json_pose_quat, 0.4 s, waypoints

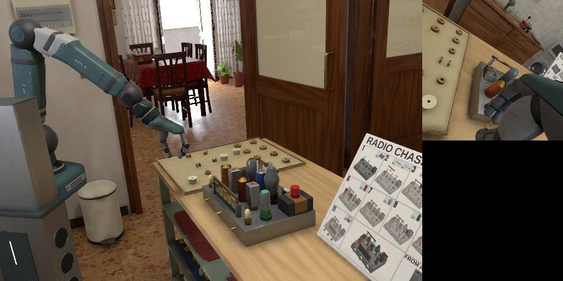R 151 -436 983, 1 -1 -100, 16 -99 1, 21, tips 15 29 125, 21 65 125, 4 65 125. Base. Camera -973 -883 1422, 91 26 -32, 25 -97 -8
{"arm": {"position": [0.151, -0.436, 0.983], "rotation": [0.004, 0.997, 0.082, 0.003], "gripper": 0.021, "thumb": [0.015, 0.029, 0.125], "index": [0.021, 0.065, 0.125], "middle": [0.004, 0.065, 0.125]}, "base": [0.000, 0.000, 0.000]}

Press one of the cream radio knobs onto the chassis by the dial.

{"arm": {"position": [0.151, -0.435, 0.983], "rotation": [0.004, 0.997, 0.082, 0.004], "gripper": 0.057, "thumb": [0.015, -0.007, 0.124], "index": [0.016, 0.101, 0.125], "middle": [0.006, 0.041, 0.083]}}
